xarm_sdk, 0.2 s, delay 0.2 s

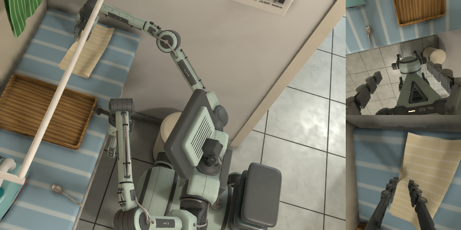R 722 -487 896, 22 -2 -98, -97 9 -22, 30. L 407 30 1081, 0 0 -100, 0 -100 0, 116. Camera 305 618 2393, -4 -49 -87, -96 -23 18
right.set_servo_cartesian([721.6, -486.7, 896.5, -167.3, -0.2, -95.1])
right.set_gripper_position(223)
left.set_servo_cartesian([406.8, 30.1, 1081.1, 179.9, 0.0, 0.2])
left.set_gripper_position(850)

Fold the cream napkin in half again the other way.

right.set_servo_cartesian([713.7, -472.5, 922.8, -168.2, 1.0, -104.2])
right.set_gripper_position(370)
left.set_servo_cartesian([406.6, 30.2, 1081.2, 179.9, 0.0, 0.2])
